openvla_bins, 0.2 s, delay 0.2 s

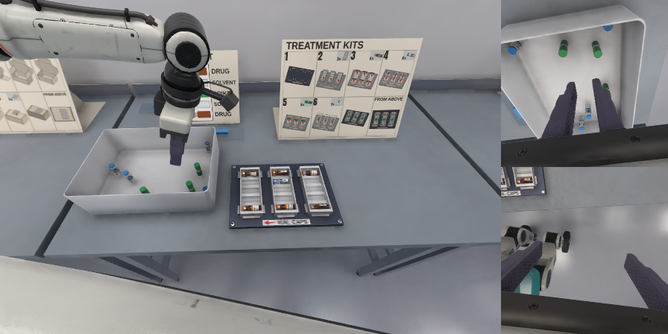R 362 35 182, 0 61 79, 98 14 -11, 128. L -179 -29 477, -33 59 74, 2 79 -61, 25. Base. Head 10 52. Camera 487, 0 -61 -79

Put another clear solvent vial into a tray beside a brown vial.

128 128 128 128 128 128 255 88 134 138 127 98 154 51 128 128 128 128 128
